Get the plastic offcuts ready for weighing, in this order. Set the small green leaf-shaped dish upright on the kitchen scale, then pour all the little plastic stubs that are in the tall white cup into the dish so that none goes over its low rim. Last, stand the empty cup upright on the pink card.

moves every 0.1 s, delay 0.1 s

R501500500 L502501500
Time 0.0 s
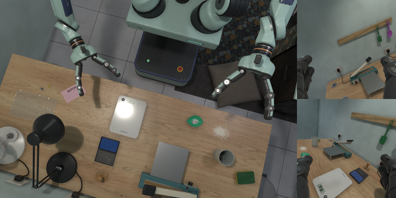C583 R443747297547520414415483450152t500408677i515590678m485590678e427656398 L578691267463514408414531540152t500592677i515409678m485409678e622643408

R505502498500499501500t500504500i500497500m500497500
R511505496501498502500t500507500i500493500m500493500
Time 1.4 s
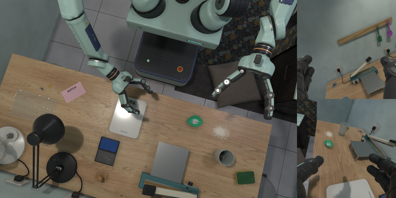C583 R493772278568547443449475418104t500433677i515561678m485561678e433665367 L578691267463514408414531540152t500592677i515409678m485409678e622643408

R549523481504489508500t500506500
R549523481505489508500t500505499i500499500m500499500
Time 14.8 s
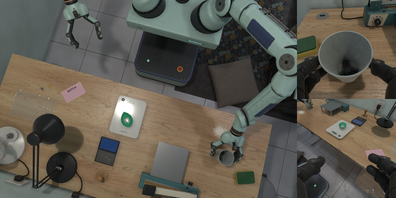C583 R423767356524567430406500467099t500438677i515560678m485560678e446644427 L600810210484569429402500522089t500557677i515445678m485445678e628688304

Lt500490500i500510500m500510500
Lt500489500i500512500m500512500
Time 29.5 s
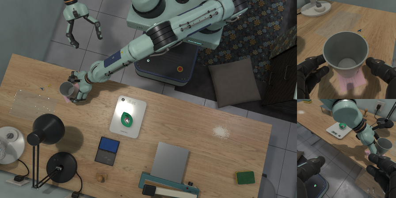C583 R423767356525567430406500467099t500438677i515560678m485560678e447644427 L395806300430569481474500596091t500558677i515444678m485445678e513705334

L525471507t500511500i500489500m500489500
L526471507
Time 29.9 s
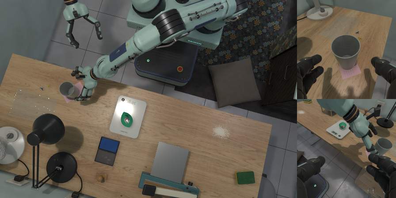C583 R423767356525567430406500467099t500438677i515560678m485560678e447644427 L404794303430569481474500596116t500571677i515431679m485431678e519689337

L513486503
L509491502
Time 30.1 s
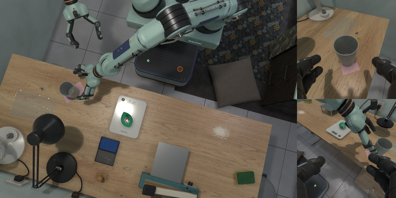C583 R423767356525567430406500467099t500438677i515560678m485560678e447644427 L408790304430569481474500596119t500572677i515430678m485430678e522684338

L505496501
hold
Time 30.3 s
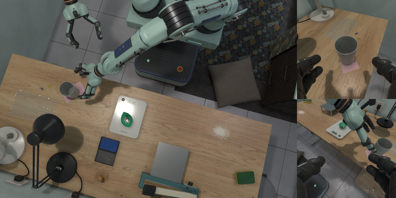C583 R423767356525567430406500467099t500438677i515560678m485560678e447644427 L410788304430569481474500596119t500572677i515430678m485430678e524681338

hold
hold
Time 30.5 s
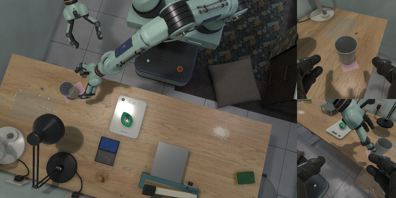C583 R423767356524567430406500467099t500438677i515560678m485560678e447644427 L411787304430569481474500596119t500572677i515430678m485430678e524681338

L501500500
hold
L501499500
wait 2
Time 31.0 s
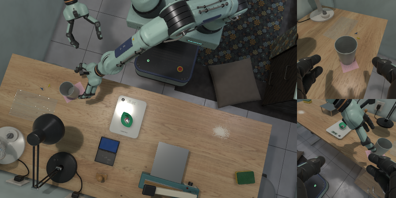C583 R423767356524567430406500467099t500438677i515560678m485560678e447644427 L410787304430569481474500596119t500572677i515430678m485430678e524681338

hold
hold
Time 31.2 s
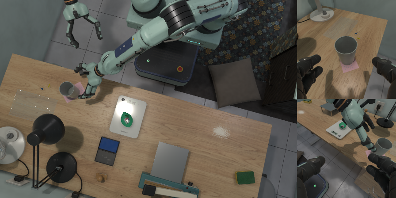C583 R423767356524567430406500467099t500438677i515560678m485560678e447644427 L410787304430569481474500596119t500572677i515430678m485430678e524681338

hold
hold
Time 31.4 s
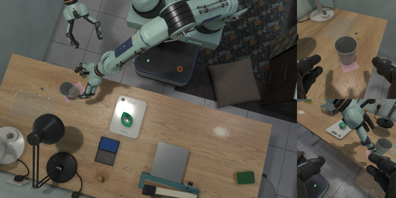C583 R423767356524567430406500467099t500438677i515560678m485560678e447644427 L410787304430569481474500596119t500572677i515430678m485430678e524681338

hold
hold
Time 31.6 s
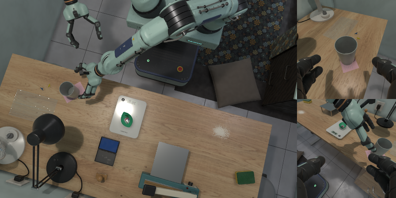C583 R423767356524567430406500467099t500438677i515560678m485560678e447644427 L410787304430569481474500596119t500572677i515430678m485430678e524681338

hold
hold
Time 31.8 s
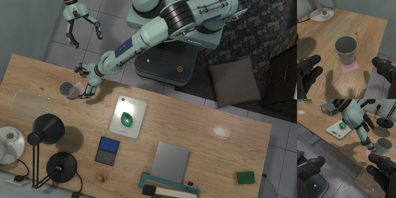C583 R423767356524567430406500467099t500438677i515560678m485560678e447644427 L410787304430569481474500596119t500572677i515430678m485430678e524681338

done
